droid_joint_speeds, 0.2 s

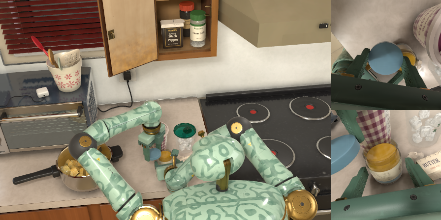R joints 137 -21 -114 104 -160 103 98, 500 149 32, 91 11 -39, 12 -99 0, 73. L joints 151 41 -117 108 152 -103 139, 490 200 101, 4 2 -100, 75 -66 1, 61. Torso joints 185. Camera -713 206 1175, 81 -4 -59, -8 -100 -4

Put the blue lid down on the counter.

[0.17, 0.06, 0.28, 0.23, 0.21, 0.16, -0.08, 0.34, 0.00, 0.19, 0.05, 0.16, -0.10, -0.04, -0.21, 0.53, 0.000]
